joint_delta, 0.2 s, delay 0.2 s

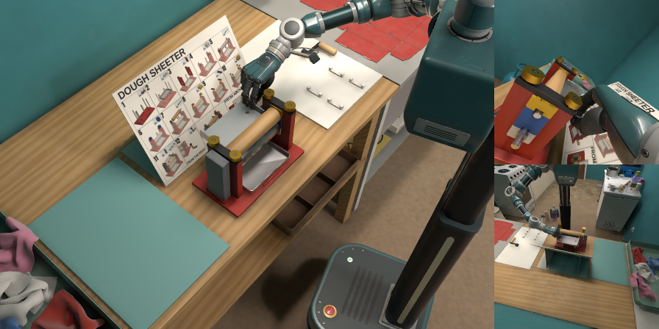R joints 40 49 -63 92 122 -36 -74, 509 -57 142, 11 45 -89, 27 85 46, 0, tips 14 41 123, 22 54 125, 5 54 125, -10 43 56, -22 42 51. Torso joints 843. Base. Camera 90 884 1220, 25 -55 -80, -91 -42 0

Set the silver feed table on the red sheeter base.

R494497503497503501493500t504530485i497480491m499479486r500500500l501500500 B500500500
